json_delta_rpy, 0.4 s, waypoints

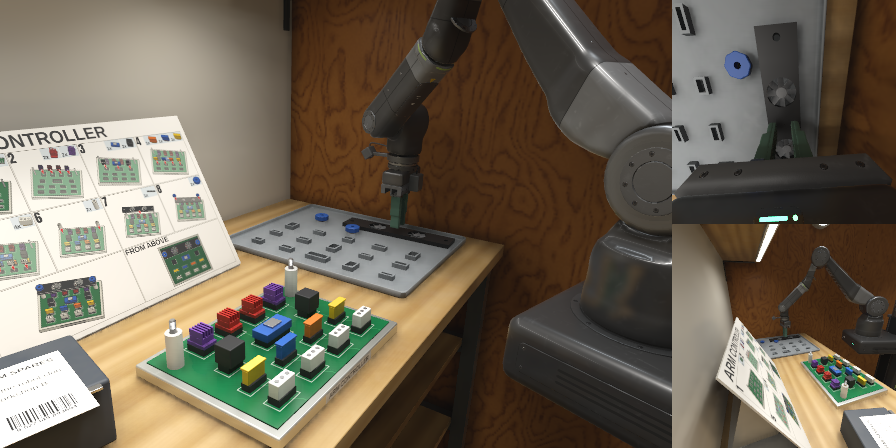R 612 -141 36, 0 0 -100, 37 -93 0, 20. Base. Camera -105 638 375, 73 -61 -32, -63 -78 4

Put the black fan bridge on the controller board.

{"arm": {"position": {"x": 0.0, "y": -1.9, "z": 11.4}, "rotation": {"roll": 0.0, "pitch": -0.1, "yaw": 0.0}, "grip": 0.53}, "base": {"forward": 0.0, "left": 0.1, "turn_left": 0.0}}
